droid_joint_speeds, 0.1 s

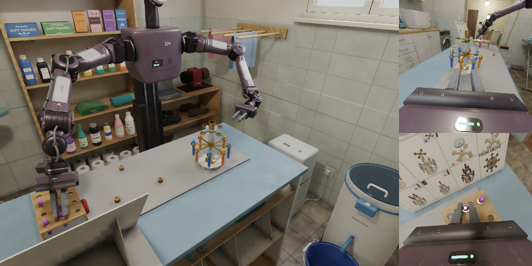R joints 88 64 -119 49 -31 9 111, 610 -669 934, 52 -23 -82, -40 -92 0, 14. L joints 71 62 -114 82 21 52 -109, 536 188 976, 25 -95 -17, -97 -25 0, 25. Torso joints 790. Base. Camera 1290 -660 1521, -68 54 -49, 62 79 1

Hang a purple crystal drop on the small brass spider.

[0.34, 0.17, 0.03, 0.20, -0.31, -0.08, -0.16, 0.93, 0.00, 0.00, 0.00, 0.00, 0.00, 0.00, 0.00, 0.77, 0.001, 0.000, 0.000, 0.00]
